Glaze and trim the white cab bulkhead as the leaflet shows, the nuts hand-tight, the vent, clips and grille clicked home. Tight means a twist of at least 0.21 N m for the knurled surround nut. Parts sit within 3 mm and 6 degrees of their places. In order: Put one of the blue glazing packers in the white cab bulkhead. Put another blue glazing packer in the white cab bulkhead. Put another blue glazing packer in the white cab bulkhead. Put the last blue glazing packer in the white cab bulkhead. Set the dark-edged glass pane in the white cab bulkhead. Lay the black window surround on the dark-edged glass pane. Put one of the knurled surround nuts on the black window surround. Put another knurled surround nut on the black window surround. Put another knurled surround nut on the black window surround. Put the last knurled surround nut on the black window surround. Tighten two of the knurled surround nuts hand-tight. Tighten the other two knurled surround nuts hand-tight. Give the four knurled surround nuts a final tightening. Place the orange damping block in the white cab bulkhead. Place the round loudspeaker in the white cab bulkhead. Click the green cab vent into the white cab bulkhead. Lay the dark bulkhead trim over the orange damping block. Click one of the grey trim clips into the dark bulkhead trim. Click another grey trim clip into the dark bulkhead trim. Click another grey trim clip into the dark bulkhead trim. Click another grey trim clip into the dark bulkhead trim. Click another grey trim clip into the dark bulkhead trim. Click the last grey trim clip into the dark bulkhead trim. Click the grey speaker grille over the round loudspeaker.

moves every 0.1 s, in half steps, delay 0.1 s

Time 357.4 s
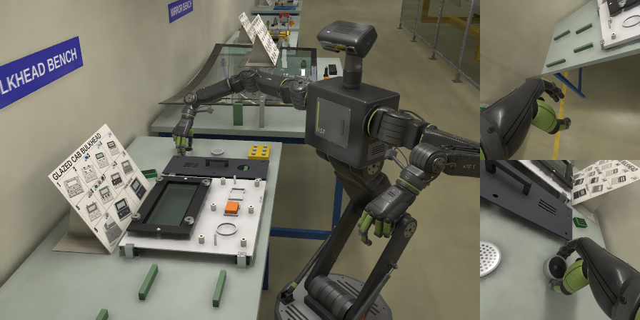C526 R433705709500600500461500408051t515514624i523581625m506580625r490540562l479540556e509631726 L579661477499600500592501539044t515483624i523424626m506424625r490460566l478461559e669631512

R501492498i499487498m500490498l500500498
R500478500r500501497l500500498
R502456501
R501430498
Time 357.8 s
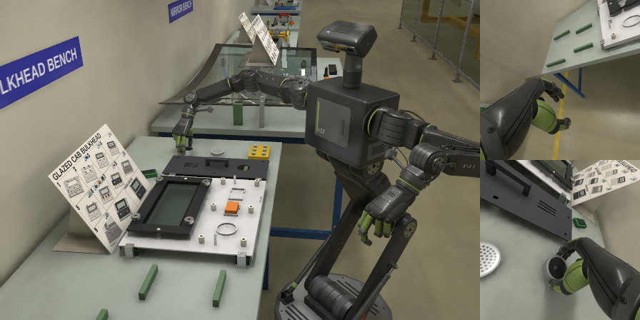C526 R433703709500600500461500408050t515514625i523579625m506579625r490540559l479540553e509631727 L579661477499600500592501539044t515483624i523424626m506424625r490460566l478461559e669631512

R503404490t501521496m500491498r500501498l500501499
R509402471
R517420443
R525450419r499501499l500501499
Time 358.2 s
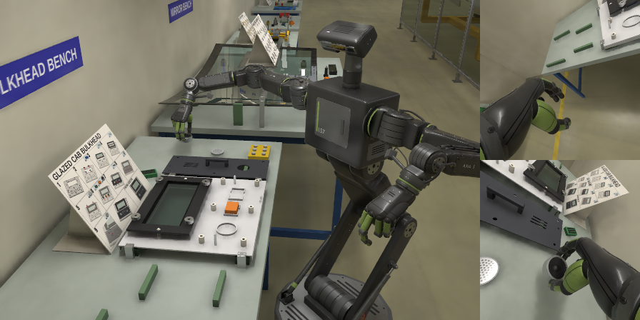C526 R434686706499600500461500408051t515513624i523579625m506579625r490542556l478541552e514628730 L579661477499600500592501539044t515483624i523424626m506424625r490460566l478461559e669631512

R529478401
R533494394
R533498394
R533496394
